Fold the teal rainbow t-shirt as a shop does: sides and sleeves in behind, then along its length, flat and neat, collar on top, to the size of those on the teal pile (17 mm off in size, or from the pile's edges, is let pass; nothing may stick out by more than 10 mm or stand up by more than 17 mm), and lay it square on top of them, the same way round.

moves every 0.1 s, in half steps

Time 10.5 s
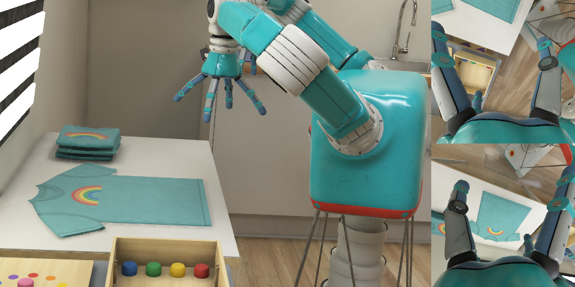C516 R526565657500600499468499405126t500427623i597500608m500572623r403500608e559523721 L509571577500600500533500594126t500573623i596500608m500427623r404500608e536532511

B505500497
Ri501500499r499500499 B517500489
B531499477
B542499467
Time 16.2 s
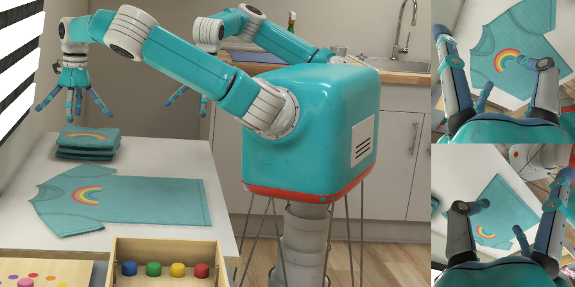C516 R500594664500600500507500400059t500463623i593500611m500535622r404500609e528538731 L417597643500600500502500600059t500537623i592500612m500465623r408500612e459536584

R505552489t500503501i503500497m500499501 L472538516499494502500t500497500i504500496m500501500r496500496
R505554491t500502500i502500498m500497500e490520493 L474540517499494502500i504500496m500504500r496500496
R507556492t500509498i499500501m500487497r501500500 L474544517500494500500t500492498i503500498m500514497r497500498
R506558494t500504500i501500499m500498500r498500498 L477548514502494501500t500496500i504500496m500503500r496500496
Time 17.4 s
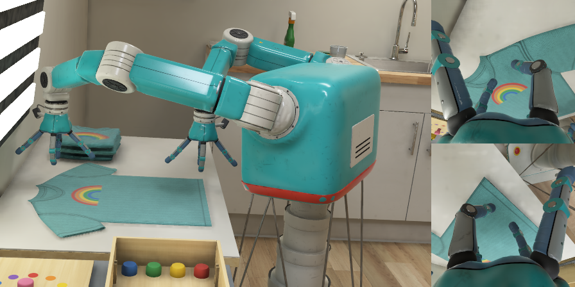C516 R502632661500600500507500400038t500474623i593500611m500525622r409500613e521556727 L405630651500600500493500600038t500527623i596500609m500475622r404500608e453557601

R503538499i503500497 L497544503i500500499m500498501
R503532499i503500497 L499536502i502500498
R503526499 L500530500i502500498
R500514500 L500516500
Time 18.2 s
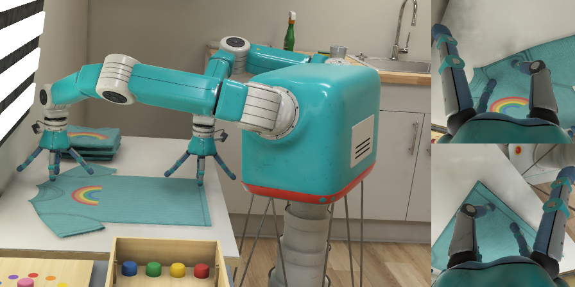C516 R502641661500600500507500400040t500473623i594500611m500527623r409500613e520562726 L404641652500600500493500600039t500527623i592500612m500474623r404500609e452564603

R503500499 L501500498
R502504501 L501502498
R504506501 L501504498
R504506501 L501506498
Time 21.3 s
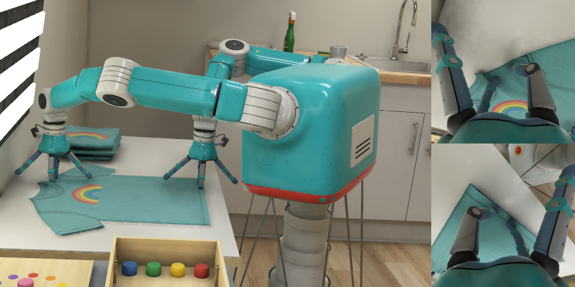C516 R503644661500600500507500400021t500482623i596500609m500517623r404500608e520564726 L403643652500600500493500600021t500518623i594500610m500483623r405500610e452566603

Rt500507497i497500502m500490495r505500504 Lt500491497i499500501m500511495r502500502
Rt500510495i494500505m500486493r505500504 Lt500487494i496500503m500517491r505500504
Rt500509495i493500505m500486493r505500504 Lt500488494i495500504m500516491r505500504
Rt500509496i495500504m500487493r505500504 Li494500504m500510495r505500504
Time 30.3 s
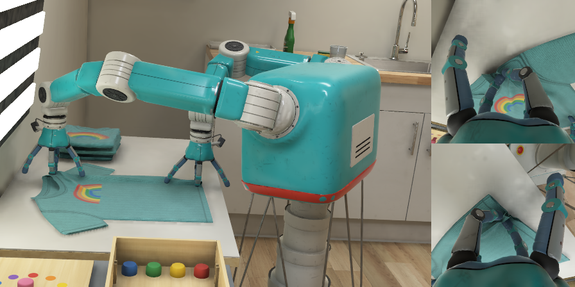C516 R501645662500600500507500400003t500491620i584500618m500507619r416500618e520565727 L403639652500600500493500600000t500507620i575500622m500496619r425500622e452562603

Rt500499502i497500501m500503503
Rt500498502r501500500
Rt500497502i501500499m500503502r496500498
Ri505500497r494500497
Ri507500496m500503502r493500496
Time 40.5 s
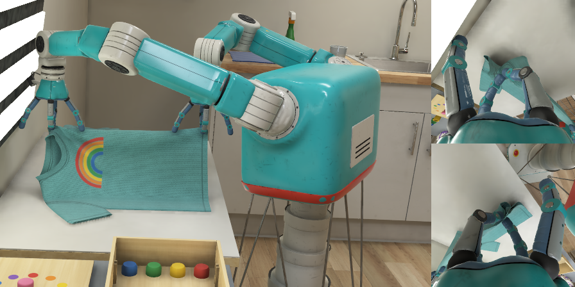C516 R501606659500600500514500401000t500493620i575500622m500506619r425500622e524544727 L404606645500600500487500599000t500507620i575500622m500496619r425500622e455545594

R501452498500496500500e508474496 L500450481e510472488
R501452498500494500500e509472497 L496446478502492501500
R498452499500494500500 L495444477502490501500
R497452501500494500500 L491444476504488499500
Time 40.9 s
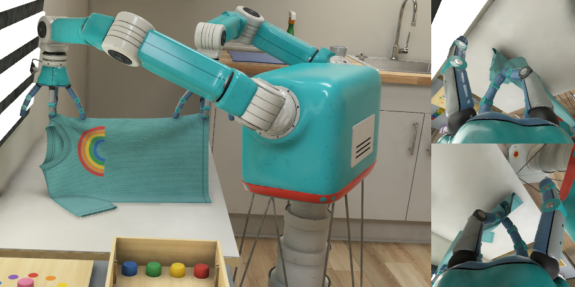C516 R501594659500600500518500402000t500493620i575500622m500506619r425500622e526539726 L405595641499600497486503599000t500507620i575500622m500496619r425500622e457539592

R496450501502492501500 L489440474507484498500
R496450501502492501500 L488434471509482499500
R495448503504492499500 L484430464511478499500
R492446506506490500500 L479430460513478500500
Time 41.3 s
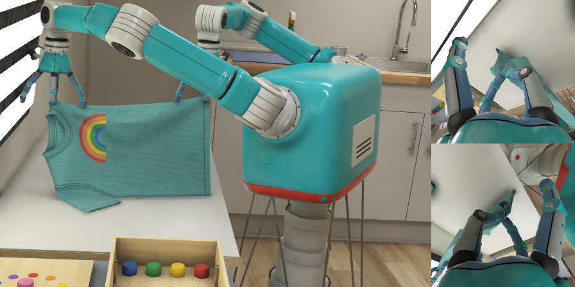C516 R500583660500600502524502403000t500493620i575500622m500506619r425500622e528534725 L406587638496600497484503599000t500507620i575500622m500496619r425500622e459535589

R497508495498502499500 L500502500501500496500
hold
hold
L503496499504494495500
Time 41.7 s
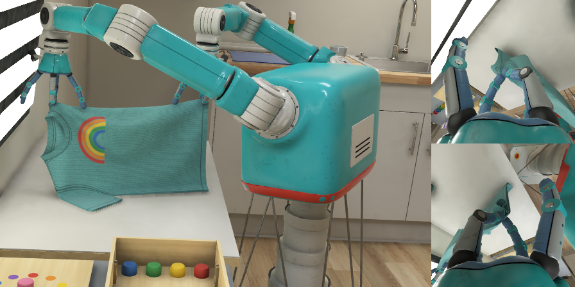C516 R500586660500600501522501403000t500493620i575500621m500506619r425500622e528536726 L406588638496600496485503599000t500507620i575500622m500496619r425500622e459535589

hold
hold
hold
hold
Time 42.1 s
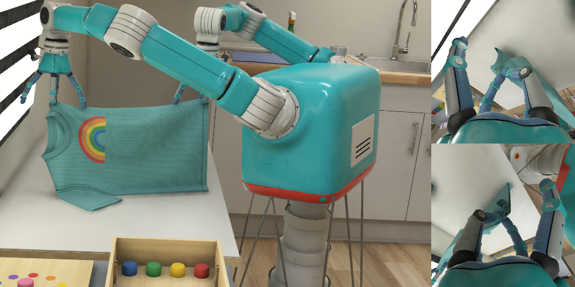C516 R500586660500600501522501403000t500493620i575500621m500506619r425500622e528536726 L406588638497600497484503599000t500507620i575500622m500496619r425500622e459535589

hold
hold
hold
hold
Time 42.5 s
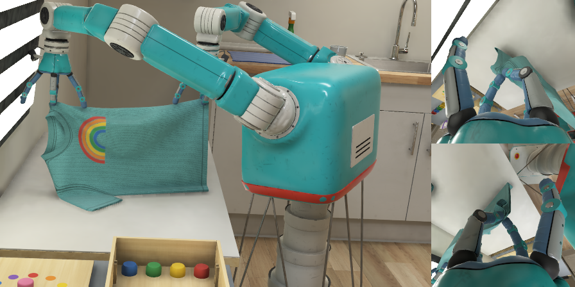C516 R500586660500600501522501403000t500493620i575500621m500506619r425500622e528536726 L406588638497600497484503599000t500507620i575500622m500496619r425500622e459535589

hold
hold
hold
hold
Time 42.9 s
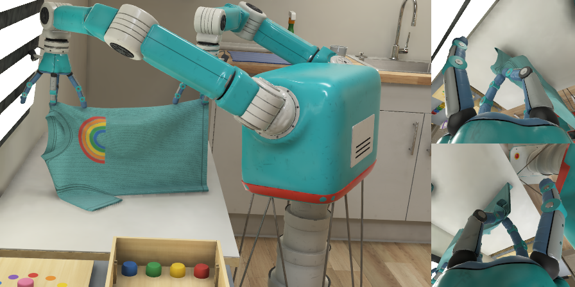C516 R500586660500600501522501403000t500493620i575500621m500506619r425500622e528536726 L406588638497600497484503599000t500507620i575500622m500496619r425500622e459535589

hold
hold
hold
hold
R503498503500498500500 L507498498503496497500
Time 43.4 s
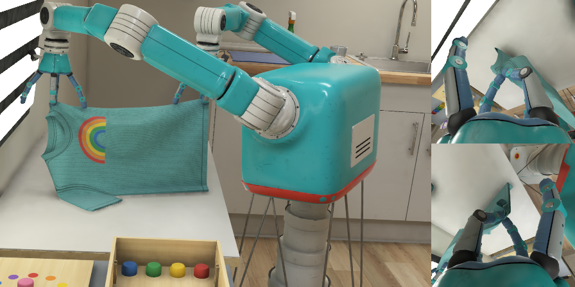C516 R500586660500600501523501403000t500493620i575500621m500506619r425500622e528536726 L406588638497600497483502599000t500507620i575500622m500496619r425500622e459535589

R506498508500494500500 L515498498504494495500
R508496513500494500500 L523498499504494495500
R510494516500494500500 L526496498506492495500
R509496518500492500500 L522496496505490497500
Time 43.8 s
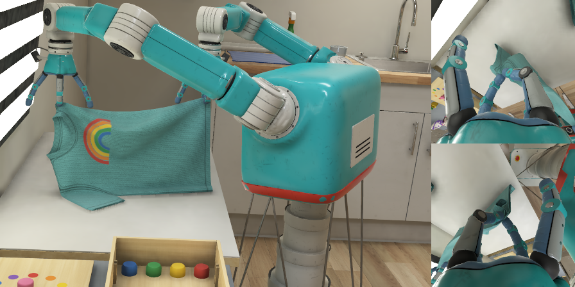C516 R501586662500600501526501404000t500493620i575500621m500506619r425500622e528536729 L410588638500600500479500598000t500507620i575500622m500496619r425500622e460534585

R511496518500490500500 L519496493503488497500
R511496518500490500500 L516494490501486498500
R511496518500492500500 L513490485500486500500
R510494516500492500500 L510488482500486500500
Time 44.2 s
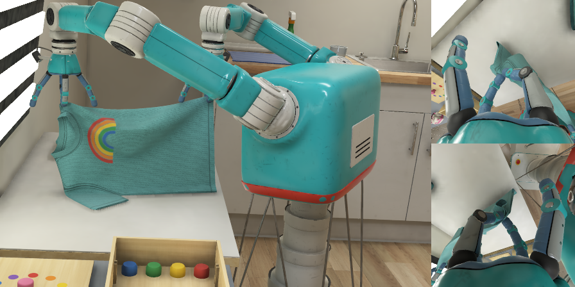C516 R503585667500600500533500406000t500493620i575500621m500506619r425500622e529536733 L413587636501600501469499595000t500507620i575500622m500496619r425500622e461533581

R510494516500492500500e507498517 L505486483500488500500
R508496513500494500500e508496515 L503486484500490500500
R507496511500496500500 L502488486500492500500
R505496506 L501492490500494500500
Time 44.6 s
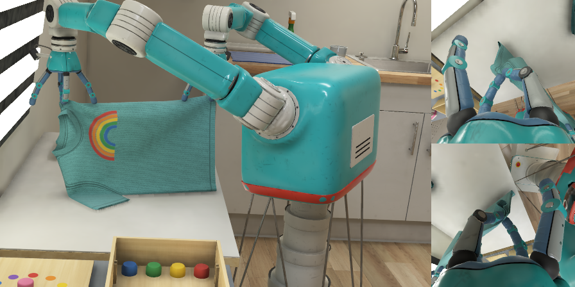C516 R505585670500600500538500407000t500493620i575500621m500506619r425500622e531536737 L414585633501600501461499592000t500507620i575500622m500496619r425500622e462532578

hold
L501498498
R503498499
hold
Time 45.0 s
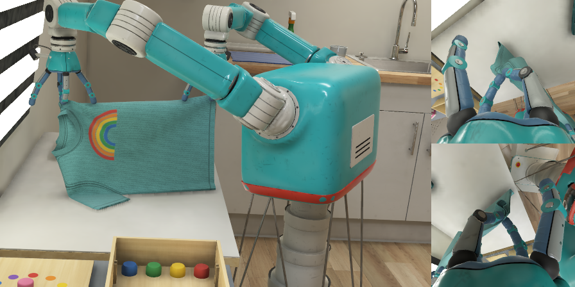C516 R505585670500600500538500407000t500493620i575500621m500506619r425500622e531536737 L414585632501600501461499592000t500507620i575500622m500496619r425500622e462532578

hold
hold
hold
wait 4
R500488500502498501500 L502488494502498501500
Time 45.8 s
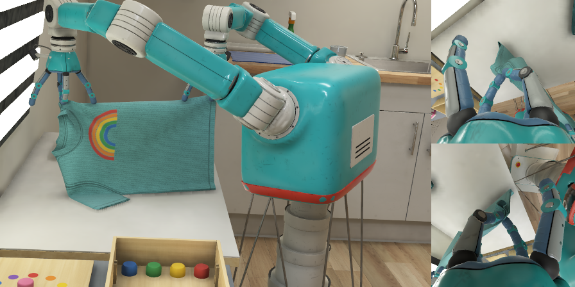C516 R505585670500600500538500407000t500493620i575500621m500506619r425500622e531536737 L414585632501600501461499592000t500507620i575500622m500496619r425500622e462532578

R499478502502496501500 L503478490502496501500
R499470504504494501500 L502470486503496503500
R498468506504494501500 L502466486503494503500
R496464505506494502500 L503464484504492501500
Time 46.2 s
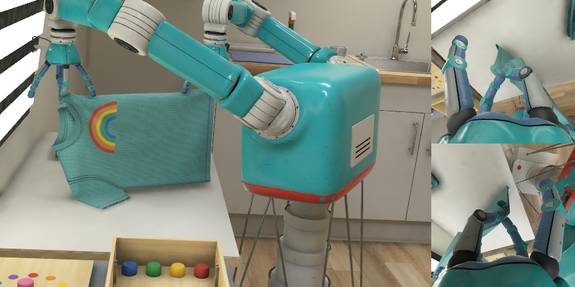C516 R504580671499600502541503409000t500493620i575500621m500506619r425500622e532534736 L414580630500600503458497591000t500507620i575500622m500496619r425500622e464530575

R494460506505492504500 L502462482506492502500
R494458506505490504500 L503458478505492504500
R493458508507490504500 L503456476505490504500
R491458510507490504500e511476491 L504458474507488504500
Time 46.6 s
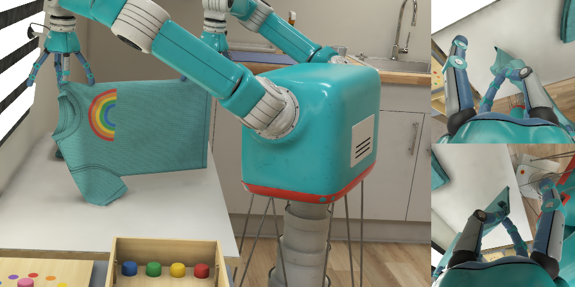C516 R502570673496600507548508413000t500493620i575500621m500506619r425500622e533530734 L414570625497600508451492587000t500507620i575500622m500496619r425500622e466528571

R488458511507488504500e516466488 L505458472507488504500
R486460510509486505500e521464488 L505460470507486504500
R482464511509486505500e517470486 L506464468509486505500e520490469
R479470512509486505500e516474488 L506470466509484505500
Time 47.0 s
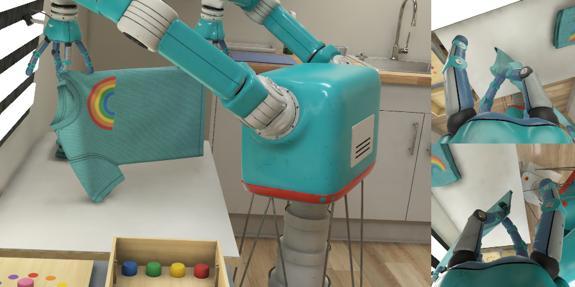C516 R498563676491599513556515419000t500492620i575500621m500506619r425500622e537523731 L415563619492599513443485581000t500507620i575500622m500496619r425500622e470526564

R479474514510484507500e516474488 L508472467511482505500
R476476516510482507500e511482491 L510476468510482507500
R472476514510482509500 L511478466510482509500
R468478515510482509500 L511480466508482509500
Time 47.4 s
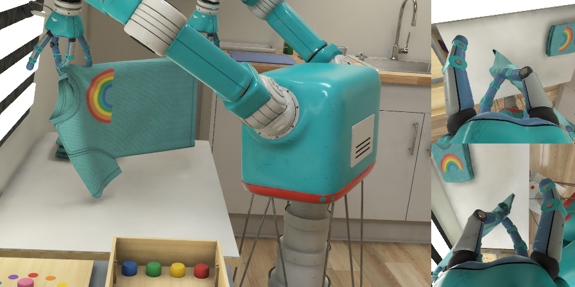C516 R491558680483597518565525428000t500492620i575500621m500506619r425500622e539519729 L417558612484597519434475571000t500507620i575500622m500496619r425500622e475527554

R468480515510482509500 L513480466508480509500
R466482515512480510500 L515482467510480509500
R462482513511480512500 L515482467509480511500
R460484513509480511500 L517484466509480511500
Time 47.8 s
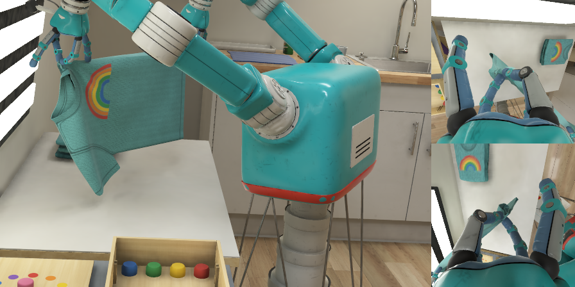C516 R483554683473594522573535441000t500492621i575500621m500505619r425500622e539519728 L419555604474594523426465558000t500507620i575500622m500496619r425500622e480530545

R460486513509480511500 L516486467509480511500
R458488512508480513500 L517486472507480511500
R459488510507480513500 L517488474505480512500
R459490510507480513500e499500502 L516490476505480512500
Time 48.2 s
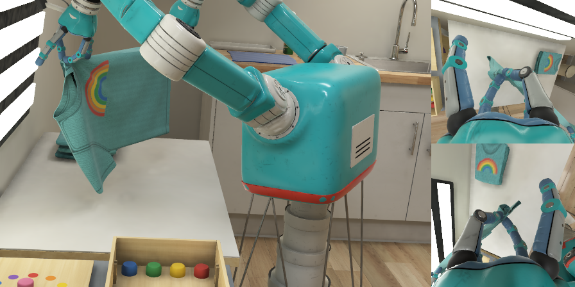C516 R474552685463590523577544453000t500492621i575500621m500505619r425500622e538520728 L422553599464590523422457545000t500507621i575500622m500496619r425500622e485534537

R460490508507480513500 L516492476507480511500
R464492508505482510500 L517492478505482510500
R465494506505484510500 L516494482503484509500
R465496506505486510500 L515496486503486509500
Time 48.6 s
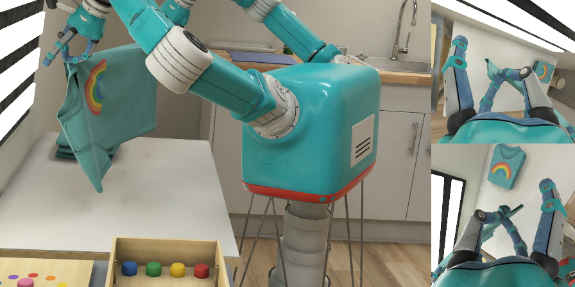C516 R464551687452585521579552468000t500492621i575500621m500505619r425500622e537521729 L425552594453586520420448531000t500507621i575500622m500496619r425500622e488539531

R469496505503486509500 L515496486503486509500
R474496502501488509500 L512496487501488509500
R478496504502490507500 L511496491502490507500
R489498501503494505500
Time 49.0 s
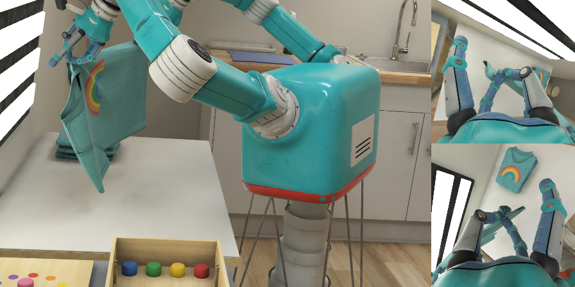C516 R458551688446582518578557475000t500492621i575500621m500505619r425500622e536523729 L427551592446582518421443523000t500507621i575500622m500496619r425500622e490542529

L503498497500498500500
R502496501m500471473
hold
hold
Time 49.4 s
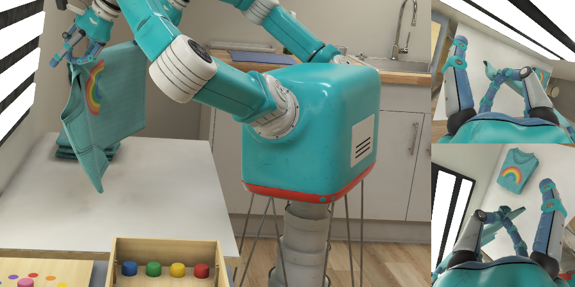C516 R458551688445582518578558476000t500492621i575500621m500505619r425500622e536523729 L427552591446583518421444523000t500507621i575500622m500496619r425500622e490542528

hold
hold
hold
hold
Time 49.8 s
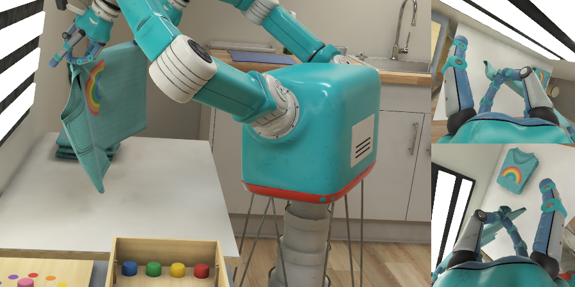C516 R458551688445582518578558476000t500492621i575500621m500505619r425500622e536523729 L427552591446583518421444523000t500507621i575500622m500496619r425500622e490542529

hold
hold
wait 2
L500496500
R501498503 L499496502 B500500501
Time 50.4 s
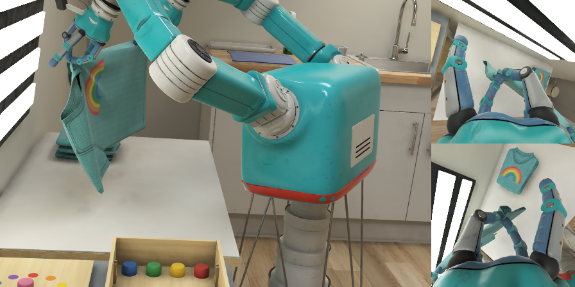C516 R458551688445582518578558476000t500492621i575500621m500505619r425500622e536523729 L427551592446583518421444523000t500507621i575500622m500496619r425500622e490542529

L499498502 B499500503
R501496504 L499498504 B499500505
R503496503500502500500 L499496504 B499500508
R503496505 L498496506500502500500 B498500510
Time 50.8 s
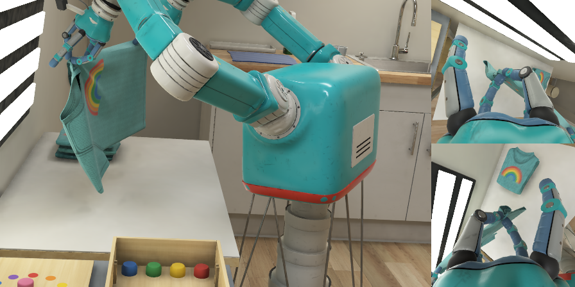C516 R458551688445582518578558476000t500492621i575500621m500505619r425500622e536523729 L427551591446583517421444523000t500507621i575500622m500496619r425500622e491541528

R502496507500502500500 L496498507 B498501511
R503496511500502500500 L495498511500502500500 B498501512
R502498515500504500500 L490498518500504500500 B498501513
R503498518500504500500 L489496522499504502500 B498502514
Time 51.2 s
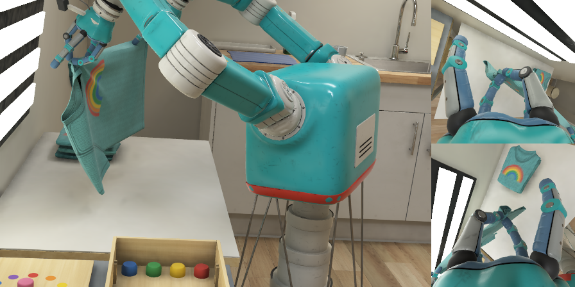C516 R457551686445582517578558477000t500492621i575500621m500505619r425500622e534523729 L428552589446583516420444522000t500507621i575500622m500496619r425500622e495540527

R502496520500504500500 L487496523499504502500 B497502516
R504496522500506500500 L485498527500506500500 B496503517
R505496523500506500500 L485498527502506501500 B496504518
R503498524500506500500 L483496528502506501500 B496504521
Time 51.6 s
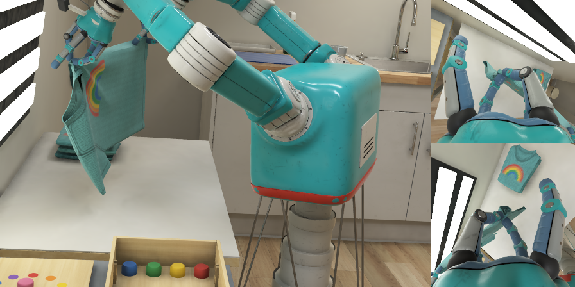C516 R457551686445582516579557477000t500492621i575500621m500505619r425500622e533524730 L429552589446582517420443522000t500507621i575500622m500496619r425500622e498536527

R503498524500506500500 L482496530500506500500 B496505523
R502496526500506500500 L482498532500506500500 B496506524
R503496530500506500500 L480498536500506500500 B496506524
R504498533502508501500 L477498539500508500500 B495507525
